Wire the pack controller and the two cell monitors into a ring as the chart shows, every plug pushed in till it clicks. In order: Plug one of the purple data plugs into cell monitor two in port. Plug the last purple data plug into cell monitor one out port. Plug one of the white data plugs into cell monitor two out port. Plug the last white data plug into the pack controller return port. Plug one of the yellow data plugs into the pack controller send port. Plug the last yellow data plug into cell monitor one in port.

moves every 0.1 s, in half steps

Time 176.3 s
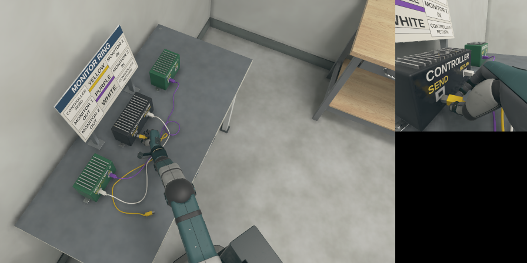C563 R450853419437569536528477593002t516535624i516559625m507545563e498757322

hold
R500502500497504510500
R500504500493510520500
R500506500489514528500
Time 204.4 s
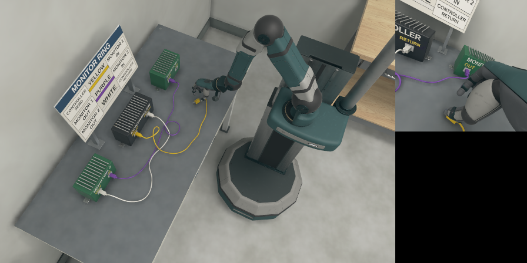C563 R514838469475596489427488567016t515525625i515568625m507543574e568706450

R492498481498498502500
R481498458495494507500
R470496437493492509500
R462496422491490509500
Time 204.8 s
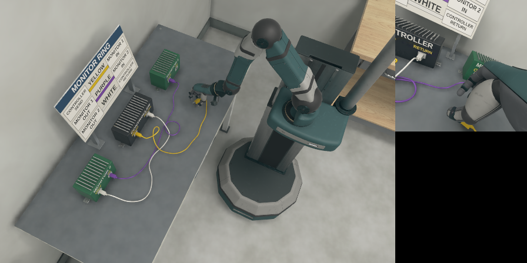C563 R509837459471594484424487564016t515525625i515568625m507543574e566706446

R459498412487490510500
R457498409485490510500
R456498407485490510500
R456500407485490510500
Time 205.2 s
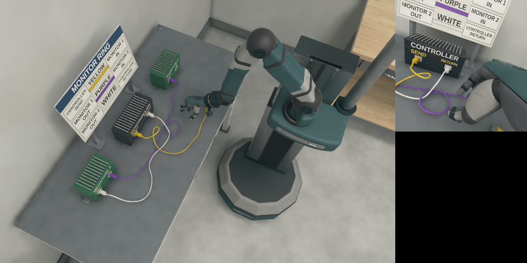C563 R500837439466590472421488560016t515525625i515568625m507543574e562708437

R456500405485490508500
R454500405485490508500
R456502405483492508500
R456502407483492506500
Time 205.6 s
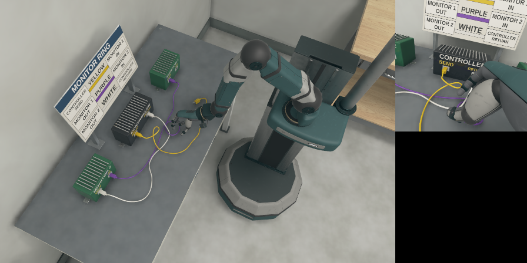C563 R490837419463584460417491556016t515525625i515568625m507543574e557712427

R456500407483492506500
R456502407483494506500
R456502407482494504500
R457500409482494504500
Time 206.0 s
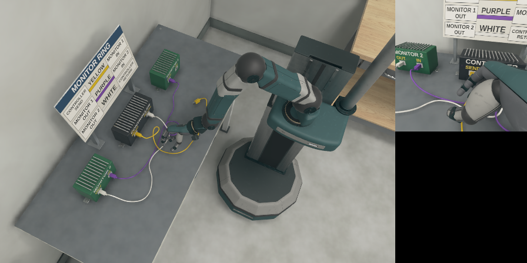C563 R481837401463578449415494553016t515525625i515568625m507543574e553716418

R459500412482496504500
R462500416482496504500
R467500429486496502500
R476500449490498501500
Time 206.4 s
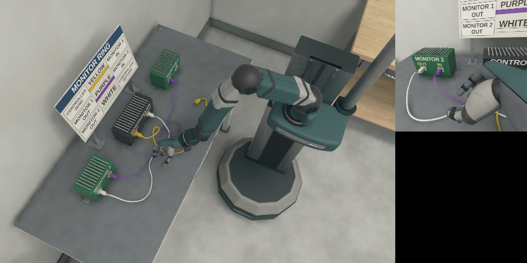C563 R472837382463570438414499550016t515525625i515568625m507543574e551721410

R489500473
R497498490498500500500
hold
hold
hold
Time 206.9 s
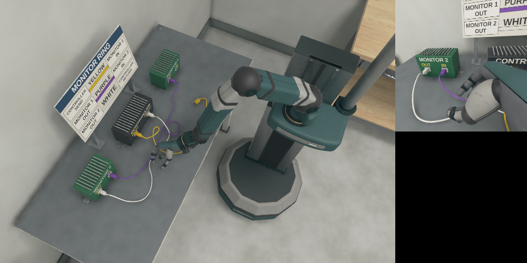C563 R471837379463569437414500550016t515525625i515568625m507543574e550722408

B495500500
B487500500
B478500501
B469500501
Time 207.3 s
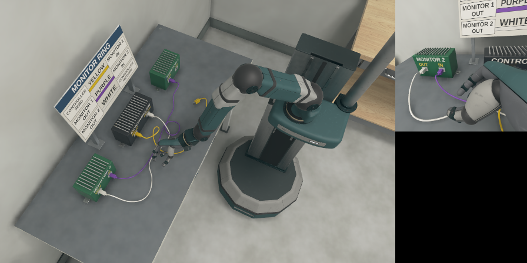C563 R474837384464569437413500550016t515525625i515568625m507543574e552722413

B461500501
B454500501
B447500501
B441500501
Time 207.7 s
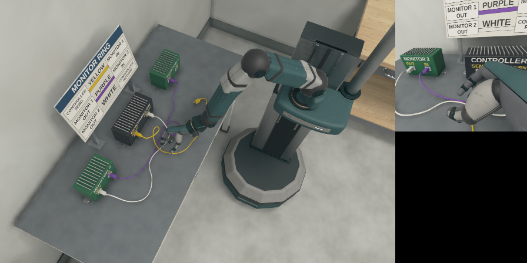C563 R482837401464569437413500550016t515525625i515568625m507543574e561722431

B437500501
B434500502
B433500502
B431500502
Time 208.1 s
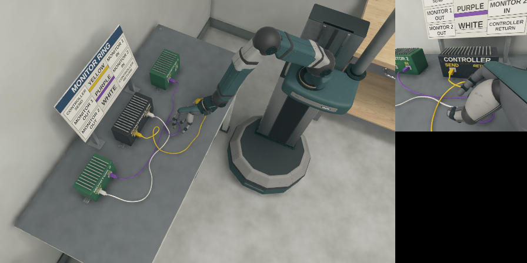C563 R494837427464569437413500550016t515525625i515568625m507543574e573722456

B431500502
B433500502
B437500502
B441500502
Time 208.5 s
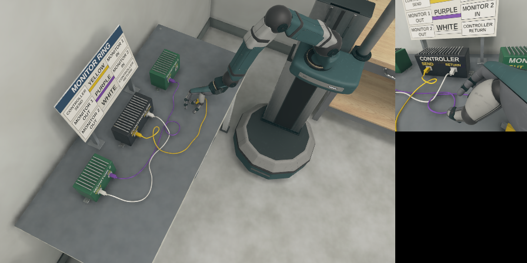C563 R506837453464568436413500549016t515525625i515568625m507543574e585722483

B446500501
B452500501
B459500501
B468500501
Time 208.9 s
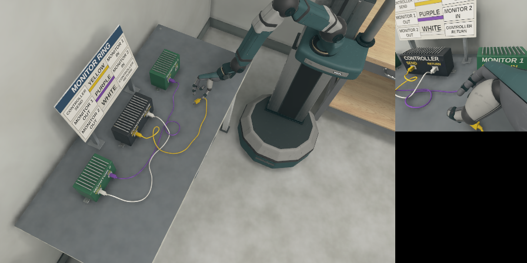C563 R515837472464568436413500549016t515525625i515568625m507543574e594722502

B477500500
B485500500
hold
hold
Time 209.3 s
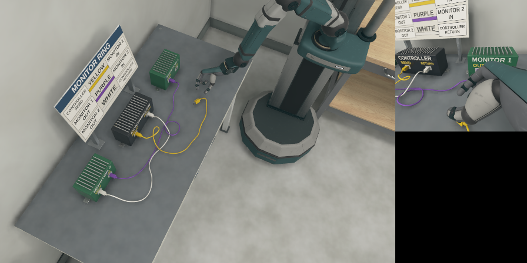C563 R518837478465568436413500549016t515525625i515568625m507543574e597722508

hold
hold
hold
hold
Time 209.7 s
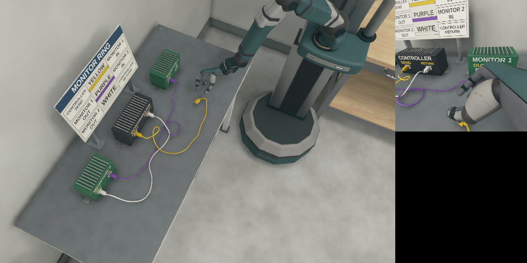C563 R518837478465568436413500549016t515525625i515568625m507543574e596722508

hold
R507518511498502500500
R514538523496506502500
R519554530496506502500
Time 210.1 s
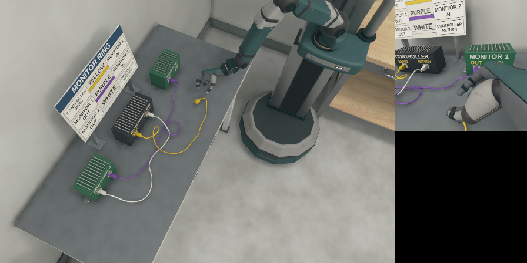C563 R519840480464568436413500550016t515525625i515568625m507543574e594725509

R522560534496508502500
R519556532494508503500
R517546526496506504500
R510526515498504502500
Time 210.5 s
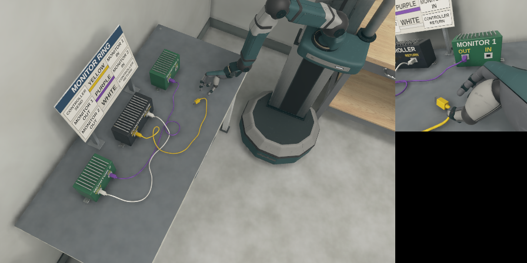C563 R524852487458565436416500555016t515525625i515568625m507543574e589735510

hold
hold
hold
R487502487500498500500
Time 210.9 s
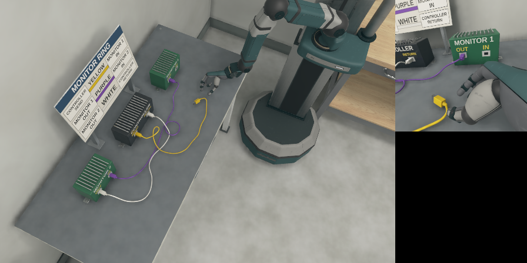C563 R524853487458564436417500555016t515525625i515568625m507543574e588736510

R473506475500496500500
R464508466500494500500
R464510466
R473516477500496500500
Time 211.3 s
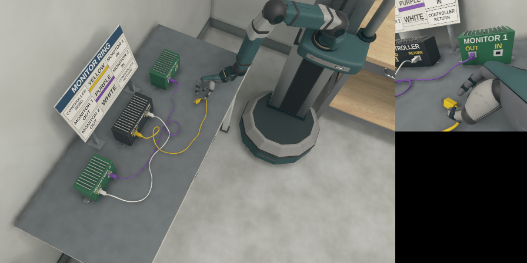C563 R518855482460564435415500553016t515525625i515568625m507543574e587739507

R487522487
R493524493
R496522496
R498512500
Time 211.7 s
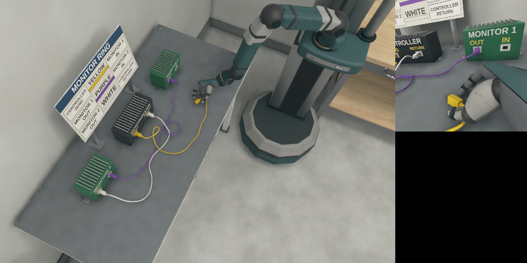C563 R515860478461564434414500552016t515525625i515568625m507543574e586745506

R500504502
hold
hold
Rt500506500i500495500
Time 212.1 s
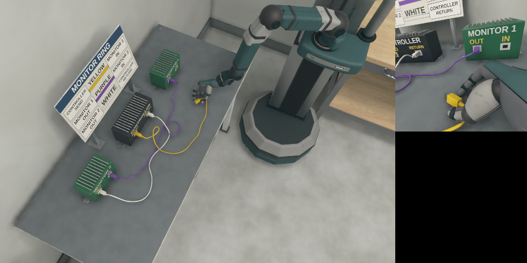C563 R515861479460564434414500552015t515525625i515568625m507543574e586745506

R500500500
Rt500506500i500495500
Rt500505500i500495500
Rt500505500i500495500
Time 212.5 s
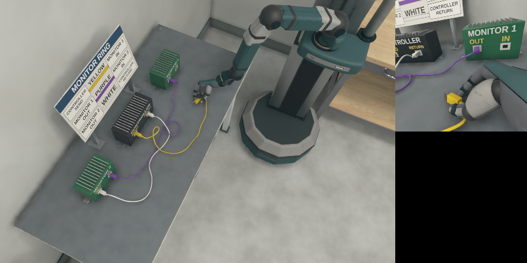C563 R515861479460564434414500552007t515531625i515563625m507543574e585745506

Rt500505500i501495500
Rt500504499i500497499
Rt501509497i501492497m500500498
Rt501515495i502486495m500500497
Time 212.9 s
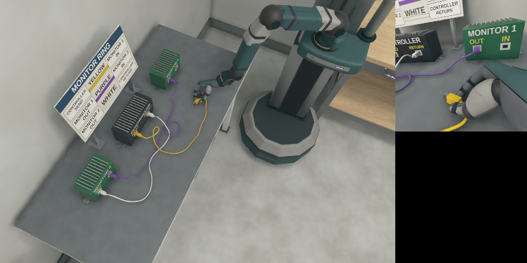C563 R515861479460564434414500552003t515534625i516560625m507543573e585745506

Rt502516494i503485494
Rt502516495i502485495m500500497
Rm500500497
Rt503515495m500500497
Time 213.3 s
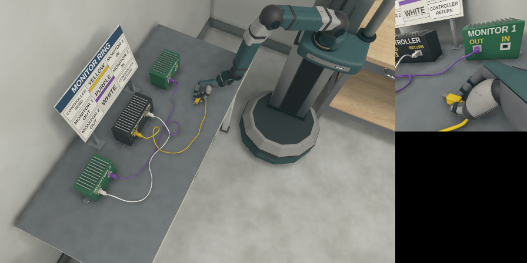C563 R515861479460564434414500552001t514535624i516559625m507544570e585745506

Rm500500497
hold
R500496500t504518493i503482493m500500497
R500478500t505525489i505476489m500500497
R500458500t505526489i505475489
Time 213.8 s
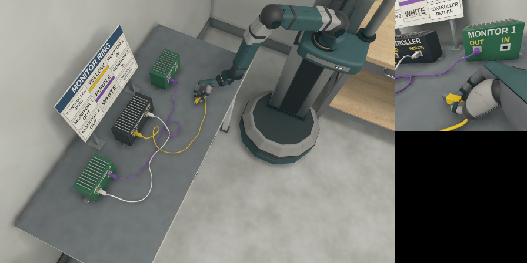C563 R515859479460564434414500552001t514535624i516559625m507544566e586743506

R501442506494504499500i505474488m500501498
R499436514485512495500m500501498
R497436528469526489500
R494442543454536485500
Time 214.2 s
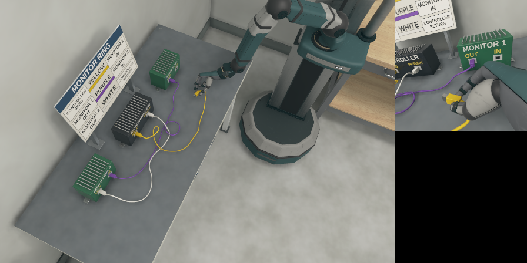C563 R514845482456557431420511560001t514535624i516559625m507545563e590732509

R493458549448542483500
R493472549446544483500
R493488549446544485500
R493500551446546485500
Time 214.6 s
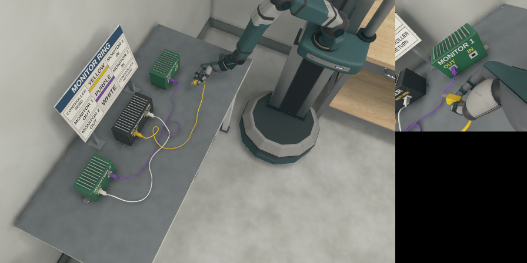C563 R512838492438535429446546570001t514536624i516559625m507545563e593726514

R493504549444546486500
R493506549446546487500
R495510547446546487500t506526489i504475489
R495516547446546487500
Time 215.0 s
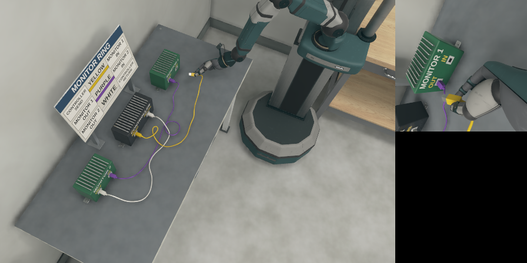C563 R510838502421517441471574561001t514536624i516558625m507545563e592727517

R493528545449546489500
R492536541453542491500
R494534535461536492500t507526489i503475488
R497526528469528493500
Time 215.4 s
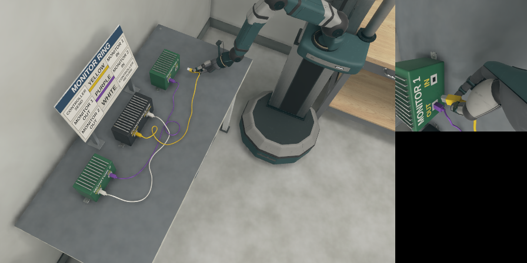C563 R508845513405506468496595531001t513536624i517558625m507545563e589732520

R500516516483516496500
Rt508526489
hold
R500498500500500500500
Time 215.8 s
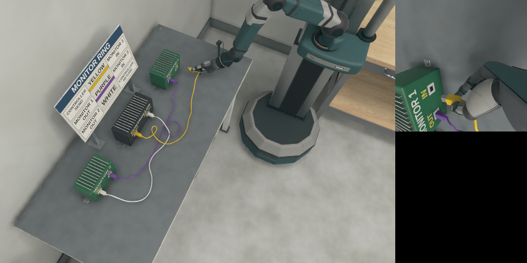C563 R508847515404506474499597524001t514536624i517558625m507545563e588733520

Rt508525490i503477490
Rt508522491i502479491
Rt508520492i502481492
Rt507519493i503483493
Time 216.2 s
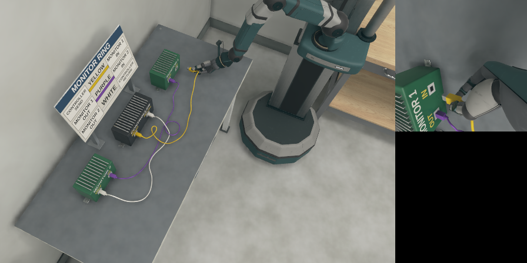C563 R508847515403506474499597524001t516535624i516558625m507545563e588733520

Ri503484494
Rt503518494
Rt502517494i503485494
hold
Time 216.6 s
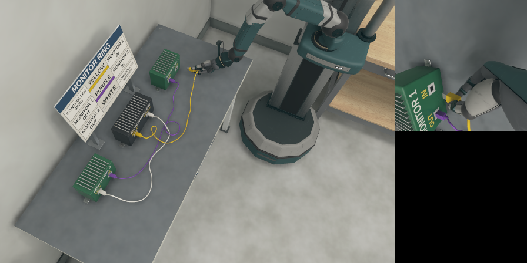C563 R508847515404506474499597524002t519535624i516559625m507545563e588733520

hold
Rt501517494
Ri502484494
hold
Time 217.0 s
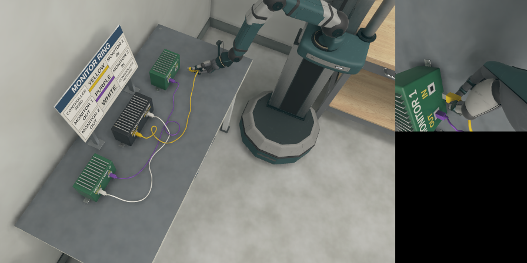C563 R508847515404506474499597524002t518535624i517559625m507545563e588733520

hold
hold
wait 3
R482514504502498502500
R465526510507498505500
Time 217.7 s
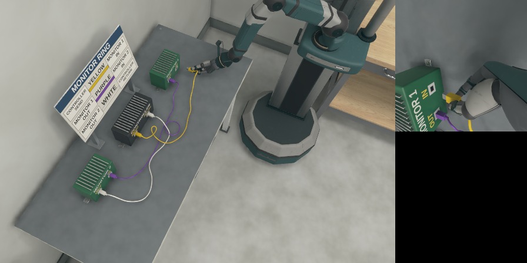C563 R506848515404505474499597525002t518535624i516559625m507545563e587735520

R459528512507498505500
R459522512506498503500
R465514510
R473504509
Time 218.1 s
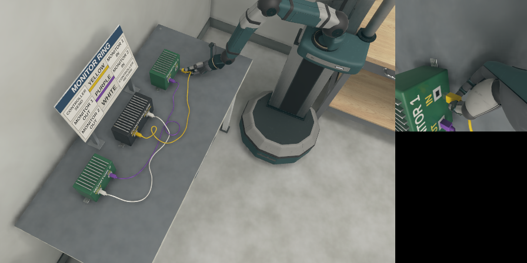C563 R497853517404504473495596529002t518535624i516559625m507545563e584743522

R484500506500502500500
hold
hold
hold
R496500500
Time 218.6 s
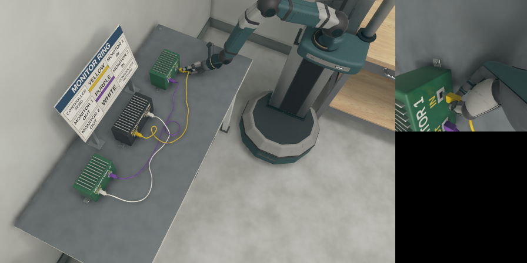C563 R495853518404503473496596529002t518535624i516559625m507545563e584744522

R494500501
R494500501
R494500501
R496500500
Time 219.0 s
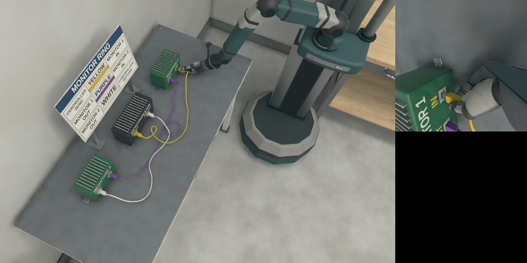C563 R494853518404503473496596529002t518535624i516559625m507545563e583744522

R496500500
hold
R496500502
R496500504
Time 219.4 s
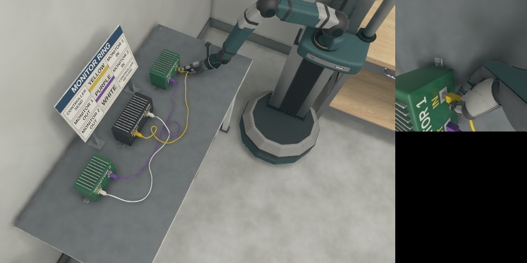C563 R493853518404504474496596529002t517535624i516559625m507545563e583744522

R496500504
R494498505
hold
R494498503
